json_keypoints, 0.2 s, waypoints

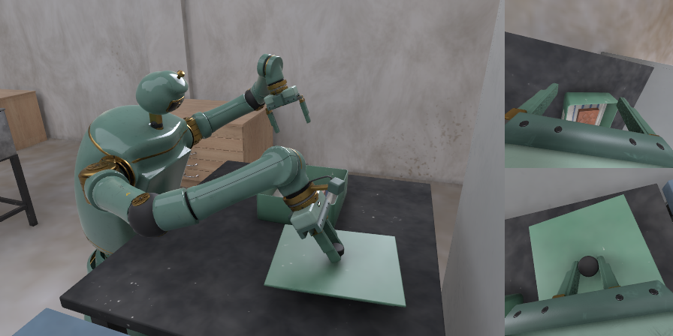R 799 -315 91, 54 -1 -84, -2 -100 0, 33. L 578 247 192, 37 -2 -93, 93 -6 37, 109. Base. Camera 856 -975 546, -31 87 -38, 95 32 -3
{"right": {"points": [734.2, -313.4, 191.8, 799.6, -288.1, 90.8, 798.5, -341.1, 90.8]}, "left": {"points": [533.6, 250.1, 303.0, 637.7, 243.5, 215.4, 518.3, 250.9, 167.6]}, "base": [0.0, 0.0, 0.000]}

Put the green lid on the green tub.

{"right": {"points": [723.8, -307.1, 212.7, 788.1, -294.3, 111.6, 788.9, -314.3, 111.6]}, "left": {"points": [533.1, 251.0, 303.0, 637.8, 244.4, 216.0, 518.6, 251.5, 167.5]}, "base": [0.1, 0.3, 0.001]}
